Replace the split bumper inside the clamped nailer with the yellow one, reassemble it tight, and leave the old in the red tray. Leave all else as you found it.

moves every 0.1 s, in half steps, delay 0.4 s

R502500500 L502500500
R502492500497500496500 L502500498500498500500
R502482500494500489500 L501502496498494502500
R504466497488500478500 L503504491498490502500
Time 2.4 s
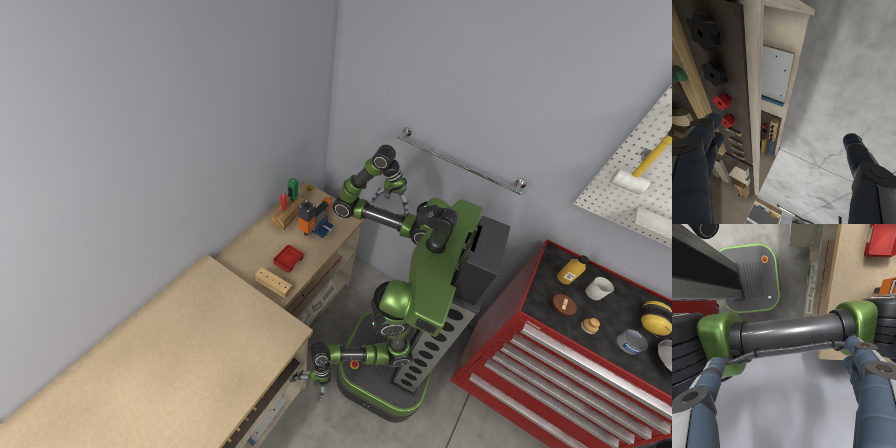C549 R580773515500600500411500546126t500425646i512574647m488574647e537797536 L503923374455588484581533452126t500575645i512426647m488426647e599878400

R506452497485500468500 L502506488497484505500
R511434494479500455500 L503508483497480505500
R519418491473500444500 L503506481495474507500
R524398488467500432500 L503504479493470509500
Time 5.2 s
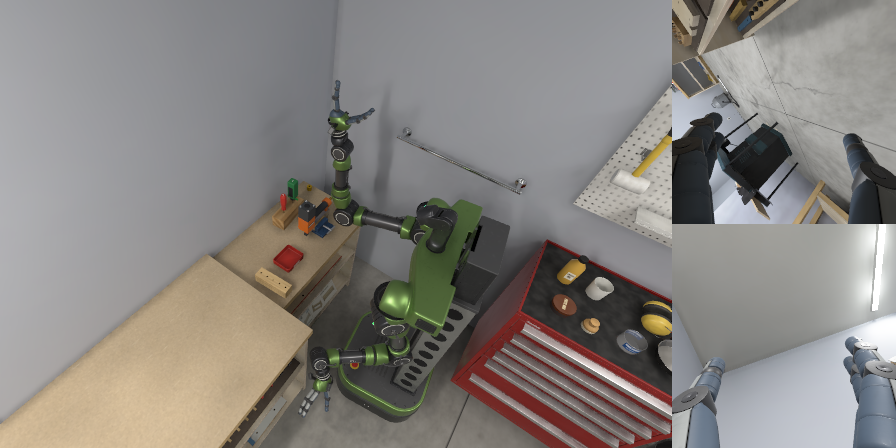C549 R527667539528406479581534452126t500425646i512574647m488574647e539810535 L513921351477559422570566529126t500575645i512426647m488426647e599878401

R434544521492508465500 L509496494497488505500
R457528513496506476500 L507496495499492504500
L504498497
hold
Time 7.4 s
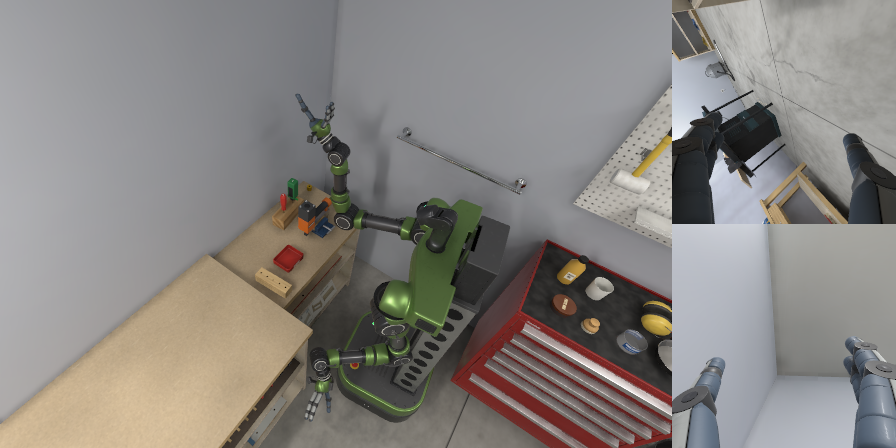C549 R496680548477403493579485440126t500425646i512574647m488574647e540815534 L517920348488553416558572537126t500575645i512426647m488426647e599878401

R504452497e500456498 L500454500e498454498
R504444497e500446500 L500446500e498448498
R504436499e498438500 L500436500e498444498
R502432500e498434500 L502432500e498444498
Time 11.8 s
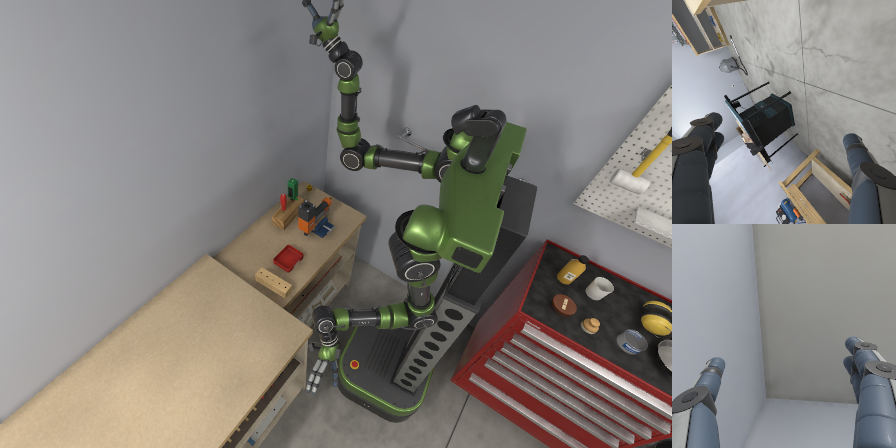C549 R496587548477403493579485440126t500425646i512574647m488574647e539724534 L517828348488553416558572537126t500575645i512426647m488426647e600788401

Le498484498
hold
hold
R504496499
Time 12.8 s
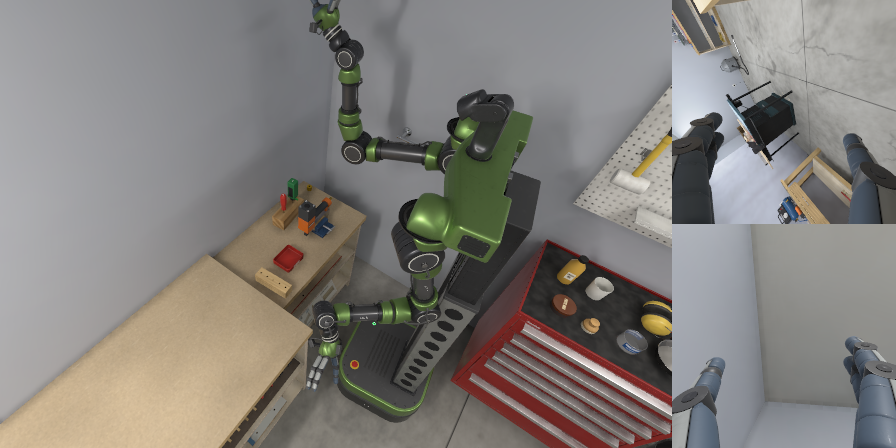C549 R496580548477403493579485440126t500425646i512574647m488574647e540716534 L517820349488553416558572537126t500575645i512426647m488426647e600778401

R504456497e500458498 L502458500e496458499
R504454497e500458498 L502456500e496456499
R504466497 L502466498e496466499
hold
hold
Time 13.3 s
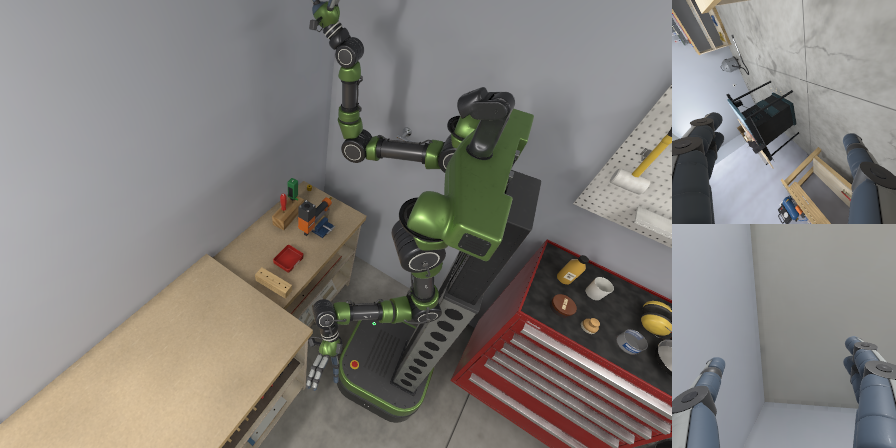C549 R496577549477403493579485440126t500425646i512574647m488574647e540714534 L517818349488553416558572537126t500575645i512426647m488426647e600776401

hold
L502498500
hold
hold
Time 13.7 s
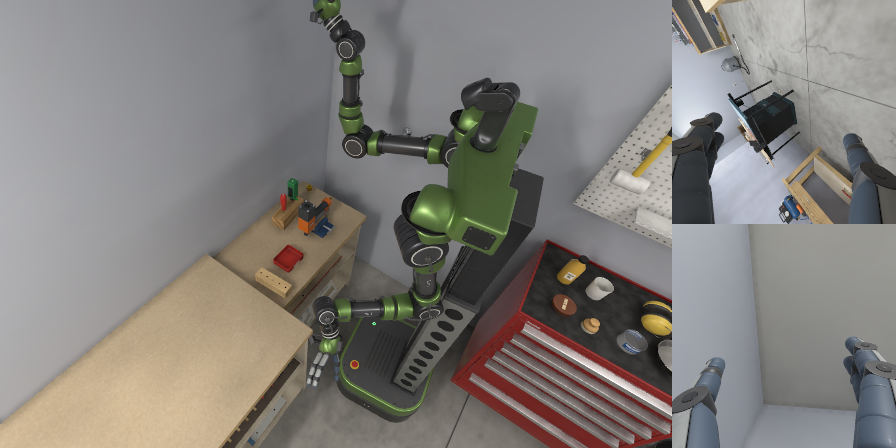C549 R496572548477403493579485440126t500425646i512574647m488574647e540708534 L517813348488553416558572537126t500575645i512426647m488426647e599770401

R492512499499502494500t500506500i500494500m500494500 L497500505500498502500
R476528502500504486500t500512500i500488500m500488500 L488500512503498506500
R450554506502508473500t500511500i500489500m500489500 L477500520506498509500
R430576507504512461500t500511499i500490499m500490499 L470500527508498513500
R412604506510516450500t500511500i500489500m500489500 L461502535513498516500
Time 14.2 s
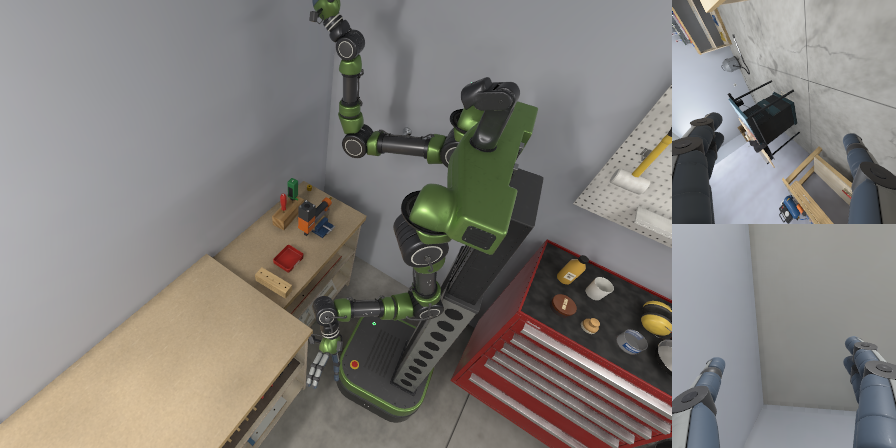C549 R496572548477403493579485440126t500425646i512573647m488573647e540708534 L517813348488553416558572537126t500575645i512426647m488426647e600770401

R399628500515520441500t500511500i500489500m500489500 L454502542515498520500
R394654495522520434500t500512500i500488500m500488500 L448502553518498522500
R395672488527520429500t500511500i500489500m500489500 L443502562520496523500
R402688481533516428500t500511500i500489500m500489500 L437502575524496525500
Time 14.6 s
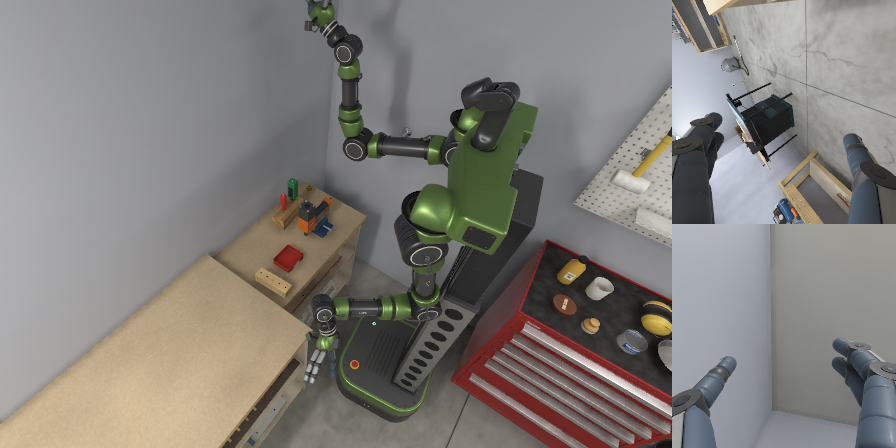C549 R487581549463407494573475437102t500440646i512559647m488559647e540711533 L514813352486554417554574540126t500575645i512426647m488426647e598771400

R411696476537514427500t500501500i500499500m500499500 L435500585528494526500
R423704472539510427500t500507499i500494499m500494499 L436498595530494526500
R436708470541506429500t500505500i500495500m500495500 L437496601534494525500
R450712465544502430500 L442494606536494521500
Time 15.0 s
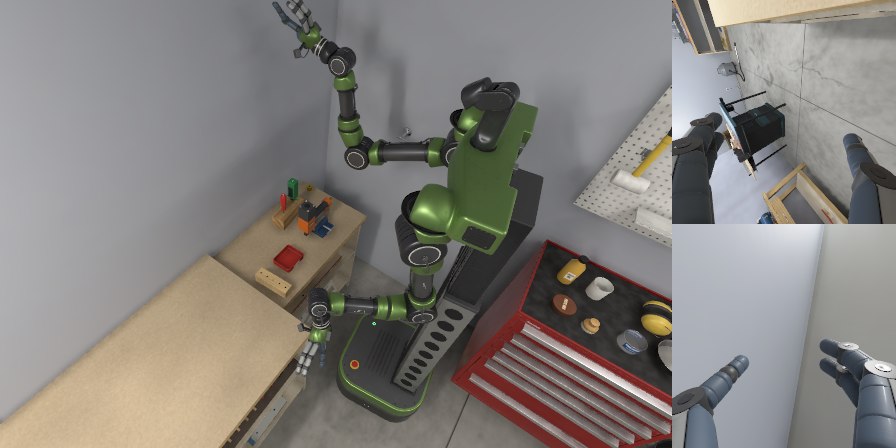C549 R470605549432427490554460426074t500454646i512545647m488545647e543719530 L505814360481560422545576547126t500575645i512426647m488426647e595772398

R462716464548498432500t500505500i500496500m500496500 L447492612535494519500
R476718461550494431500t500511498i500491499m500491499 L455490614537494516500
R486720462550490433500t500500499i500499500m500499500 L462488615537494514500
R502722461550486435500t500497500 L468486618538496510500
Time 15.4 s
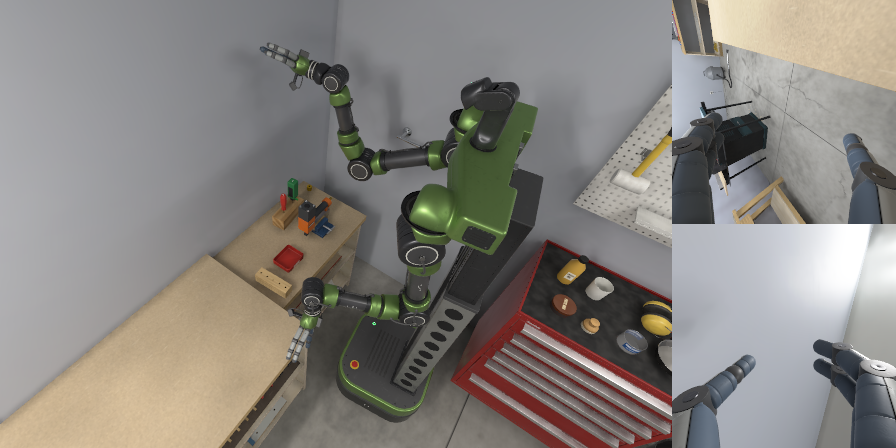C549 R457634545411457483535460416063t500460645i512540646m488540646e547729526 L496814373476567430534573559126t500575645i512426647m488426647e589773396

R514722461551484437500 L472484620538496508500
R528722461551480437500i500502500m500502500 L481482621537496504500
R539718463551476437500 L487480622537496502500
R551716464551474439500 L493476621536498498500
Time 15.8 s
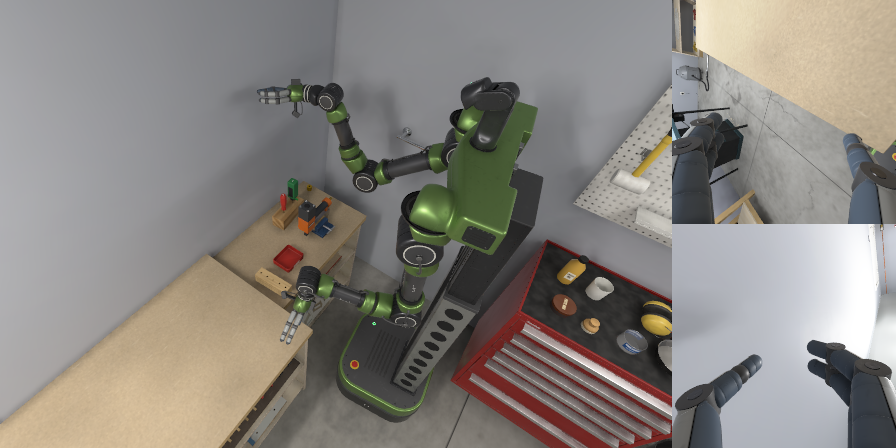C549 R451674538403502475524474406051t500466644i512534646m488534646e553740520 L487813393471578445524562575126t500575645i512426647m488426647e583774395

R563712466549470440500 L499474622538498496500
R576706470549468440500 L505472621538498494500
R587700472547466440500 L511470618536498494500
R597692474545464440500 L516470615533500493500
